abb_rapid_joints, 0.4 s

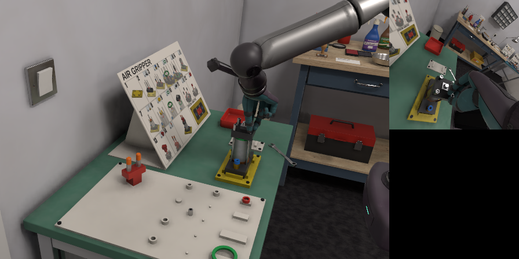R joints 18 25 39 97 -44 90 136, 471 -17 152, 0 2 -100, -25 -97 -1, 1, tips 15 38 125, 24 53 126, 6 54 125, -10 40 63, -21 39 57. Torso joints 635. Base. Camera 345 881 588, 27 -85 -46, -94 -33 6
MoveAbsJ [18.4,24.7,39.4,96.9,-43.7,89.9,136.5], vmax, fine, tool0;
g_MoveTo 0.7;
Set_thumb [14.6,37.7,124.5];
Set_index [23.9,52.8,125.5];
Set_middle [6.5,54.0,124.9];
Set_ring [-10.2,40.3,63.4];
Set_little [-21.1,39.4,57.4];
Set_torso [634.7];
Set_base [0.0,0.0,0.0];

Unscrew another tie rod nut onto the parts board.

MoveAbsJ [32.5,7.1,45.4,116.4,-50.5,51.1,92.2], vmax, fine, tool0;
g_MoveTo 0.0;
Set_thumb [15.8,49.1,120.6];
Set_index [22.4,47.5,123.6];
Set_middle [5.9,48.1,122.5];
Set_ring [-10.1,40.4,59.6];
Set_little [-21.0,39.9,54.1];
